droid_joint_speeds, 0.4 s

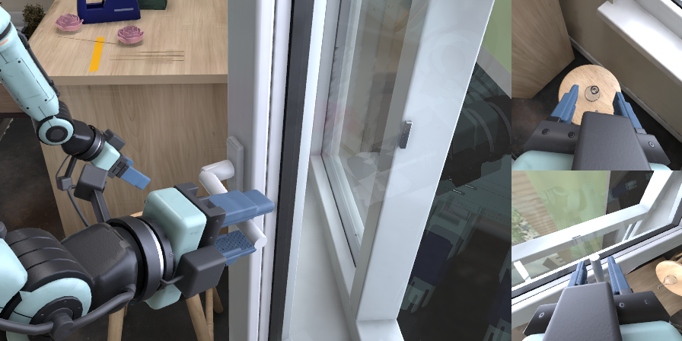R joints -57 22 -28 123 -14 -29 93, 412 117 1018, 72 61 -33, -31 -14 -94, 40. L joints 78 36 14 105 -51 -20 14, 208 633 693, 52 33 -79, 55 -84 0, 66. Torso joints 280. Camera 379 -265 1377, 8 79 -60, 100 -8 3

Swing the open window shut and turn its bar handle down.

[0.00, 0.01, 0.00, -0.01, 0.00, 0.01, 0.00, 1.00, 0.00, 0.00, 0.00, 0.00, 0.00, 0.00, 0.00, 0.30, 0.000]
